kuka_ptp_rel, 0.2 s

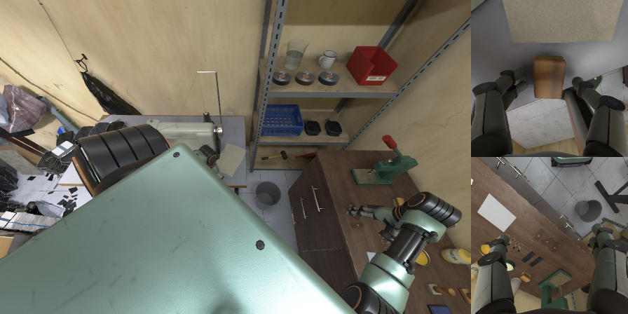R joints 24 0 81 0 -105 -90, 545 -237 1033, 0 0 -100, 0 100 0, 126, tips 0 -75 146, 12 74 147, -12 74 147. L joints -20 31 87 32 -68 104, 288 426 849, 0 -1 -100, 27 -96 1, 72, tips 0 45 145, 12 -44 147, -12 -44 147. Torso joints 945. Camera 102 51 1693, 37 38 -84, 72 -70 0

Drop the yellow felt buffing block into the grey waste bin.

L: PTP_REL {A1 0.28, A2 -0.34, A3 -0.47, A4 -0.26, A5 0.13, A6 -0.24}
L: GRIP(72.2)
